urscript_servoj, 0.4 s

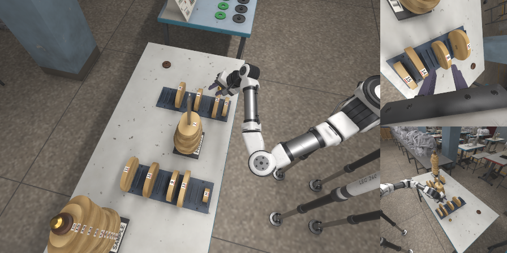R joints -43 64 87 123 -36 -91 26, 742 -161 183, 57 -10 -81, 81 -10 58, 35. Torso joints 674. Base. Camera 690 527 1057, 11 -47 -88, -97 -25 1
servoj([-0.7424, 1.1155, 1.5215, 2.1484, -0.6365, -1.5811, 0.4485])
rq_move(173)
set_torso([0.674])
set_base([0.000, 0.000, 0.0000])

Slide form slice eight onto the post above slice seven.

servoj([-0.5519, 1.1550, 1.3703, 1.8194, -0.9186, -1.6725, 0.5212])
